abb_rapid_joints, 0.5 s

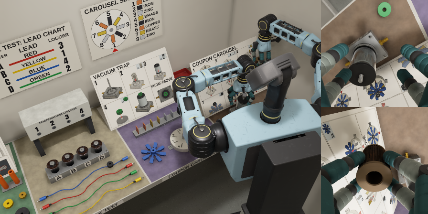R joints 106 34 -106 61 105 -90 -156, 595 -259 217, 0 1 -100, -100 -3 0, 20, tips 18 -19 130, 19 18 131, -19 19 130, -19 -20 130. L joints 88 2 -87 85 -93 92 153, 418 -84 154, 2 -1 -100, 34 94 0, 62, tips 18 39 131, 19 -39 131, -19 -39 131, -19 39 131. Torso joints 704. Base. Camera -628 509 1315, 69 -13 -71, -24 -97 -5
T_ROB_R: MoveAbsJ [105.8,33.9,-106.0,61.3,105.0,-90.0,-155.9], vmax, fine, tool0;
T_ROB_R: g_MoveTo 20.5;
T_ROB_R: Set_thumb [18.4,-18.7,130.2];
T_ROB_R: Set_index [18.6,18.0,130.6];
T_ROB_R: Set_middle [-18.6,18.8,130.5];
T_ROB_R: Set_ring [-18.6,-19.5,130.4];
T_ROB_L: MoveAbsJ [88.0,2.0,-87.3,85.1,-93.4,91.6,153.3], vmax, fine, tool0;
T_ROB_L: g_MoveTo 61.9;
T_ROB_L: Set_thumb [18.2,39.1,130.7];
T_ROB_L: Set_index [18.6,-39.0,131.0];
T_ROB_L: Set_middle [-18.6,-38.9,131.0];
T_ROB_L: Set_ring [-18.6,39.0,130.7];
Set_torso [704.1];
Set_base [0.0,0.0,0.0];

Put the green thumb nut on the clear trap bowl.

T_ROB_R: MoveAbsJ [105.8,33.9,-106.0,61.2,105.0,-90.0,-156.1], vmax, fine, tool0;
T_ROB_R: g_MoveTo 5.5;
T_ROB_R: Set_thumb [18.3,-12.0,128.1];
T_ROB_R: Set_index [20.6,8.0,126.6];
T_ROB_R: Set_middle [-16.6,6.9,126.5];
T_ROB_R: Set_ring [-16.6,-7.6,126.4];
T_ROB_L: MoveAbsJ [81.1,10.5,-94.2,99.5,-100.1,85.7,158.9], vmax, fine, tool0;
T_ROB_L: g_MoveTo 49.0;
T_ROB_L: Set_thumb [18.2,31.8,130.7];
T_ROB_L: Set_index [18.6,-32.1,131.0];
T_ROB_L: Set_middle [-18.6,-32.1,131.0];
T_ROB_L: Set_ring [-18.6,32.1,130.7];
